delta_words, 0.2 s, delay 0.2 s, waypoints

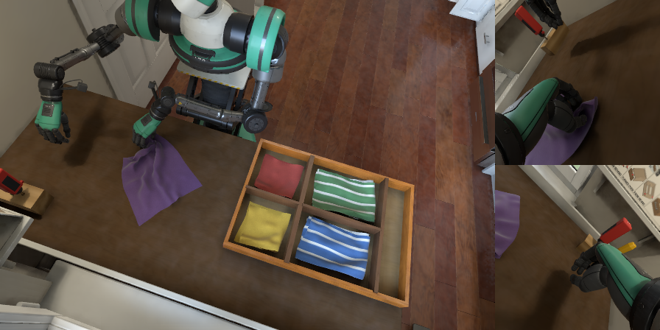R -564 912 575, -1 100 -7, -13 -7 -99, 6, tips 15 37 124, 21 58 125, 4 57 125, -12 58 122, -28 60 109. L -323 1012 648, -5 100 -3, 84 6 54, 30, tips 15 -24 124, 21 -69 125, 4 -69 125, -13 -69 121, -28 -70 110. Base. Camera 1764, 6 88 47, 100 -7 0

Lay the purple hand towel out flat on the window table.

R right 1 tipnear 1 open 1t500500500i500500500m500500500r500500500l500500500 L right 2 up 4 away 1 open 1t500500500i500500499m500499500r501500500l500499499 B500501500
